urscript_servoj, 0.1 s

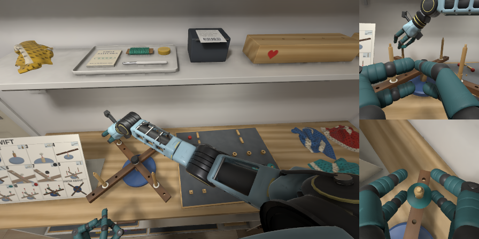R joints 45 -8 -38 53 21 -46 89, 666 74 176, 60 42 -68, 57 -82 0, 31, tips 19 -23 131, 19 23 131, -19 25 131, -19 -25 131. L joints -51 20 -13 115 -2 38 95, 320 136 192, 89 -43 16, -43 -90 1, 0, tips 1 0 133, 19 -13 105, -19 -13 106, -19 13 105. Torso joints 823. Base. Head -24 46. Camera 126 -32 725, 64 -28 -72, -41 -91 0
servoj([0.7781, -0.1317, -0.6646, 0.9197, 0.3726, -0.8062, 1.5615]) # right
rq_move(185) # right
set_thumb([0.019, -0.023, 0.131]) # right
set_index([0.019, 0.023, 0.131]) # right
set_middle([-0.019, 0.025, 0.131]) # right
set_ring([-0.019, -0.025, 0.131]) # right
servoj([-0.8845, 0.3525, -0.2261, 2.0106, -0.0398, 0.6578, 1.6503]) # left
rq_move(255) # left
set_thumb([0.001, 0.000, 0.133]) # left
set_index([0.019, -0.013, 0.105]) # left
set_middle([-0.019, -0.013, 0.106]) # left
set_ring([-0.019, 0.013, 0.105]) # left
set_torso([0.823])
set_base([0.000, 0.000, 0.0000])
set_head([-0.4197, 0.7991])

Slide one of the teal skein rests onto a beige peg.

servoj([0.7772, -0.1383, -0.6649, 0.8900, 0.3740, -0.7806, 1.5533]) # right
rq_move(186) # right
set_thumb([0.019, -0.024, 0.131]) # right
set_index([0.019, 0.023, 0.132]) # right
set_middle([-0.019, -0.004, 0.120]) # right
set_ring([-0.019, 0.002, 0.121]) # right
rq_move(254) # left
set_thumb([0.001, -0.001, 0.132]) # left
set_ring([-0.019, 0.013, 0.106]) # left
set_base([0.000, 0.000, 0.0001])
